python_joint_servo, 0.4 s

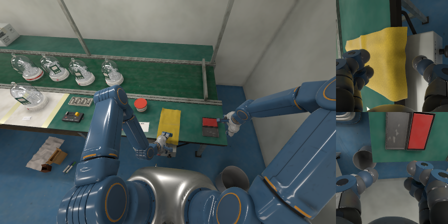R joints 23 38 5 117 -69 19 43, 439 -291 174, 17 0 -98, 98 0 17, 40, tips 0 -32 116, 15 30 118, -15 31 118. L joints 13 81 -3 126 -24 -63 -12, 373 43 31, 58 -46 -68, -76 0 -65, 61, tips 0 42 116, 16 -41 118, -15 -41 118. Torso joints 276. Camera 51 7 848, 56 6 -83, 10 -99 0
right.servo_j([0.410, 0.671, 0.081, 2.049, -1.198, 0.335, 0.744])
right.gripper.move(0.040)
right.move_thumb(0.000, -0.032, 0.116)
right.move_index(0.015, 0.030, 0.118)
right.move_middle(-0.015, 0.031, 0.118)
left.servo_j([0.232, 1.418, -0.044, 2.197, -0.419, -1.095, -0.204])
left.gripper.move(0.061)
left.move_thumb(0.000, 0.042, 0.116)
left.move_index(0.016, -0.041, 0.118)
left.move_middle(-0.015, -0.041, 0.118)
torso.move(0.276)

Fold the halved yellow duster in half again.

right.move_index(0.015, 0.030, 0.117)
left.servo_j([0.281, 1.584, -0.091, 2.145, -0.514, -1.376, -0.315])
left.gripper.move(0.060)
left.move_index(0.016, -0.039, 0.117)
left.move_middle(-0.015, -0.040, 0.117)
